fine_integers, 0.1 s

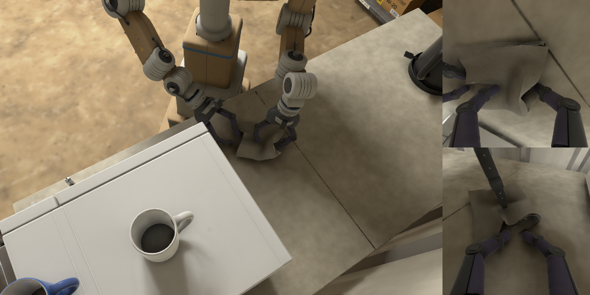R 391 162 894, 27 79 -55, 95 -33 0, 20, tips 0 -18 146, 0 18 146. L 383 276 906, 21 -11 -97, -7 99 -12, 58, tips 0 37 146, 0 -37 146. Camera 892 197 1837, -43 -6 -90, -24 97 5
39083,16188,89396,-19228,-13689,-10425,1968,0,-1843,14635,0,1785,14604,38312,27637,90602,-1190,29242,-1699,5761,0,3747,14611,0,-3675,14643

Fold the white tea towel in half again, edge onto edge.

39089,16210,89314,-19238,-13710,-10439,1992,0,-1835,14603,0,1817,14680,38328,28025,90532,-1190,29246,-1687,5853,0,3794,14585,0,-3730,14633
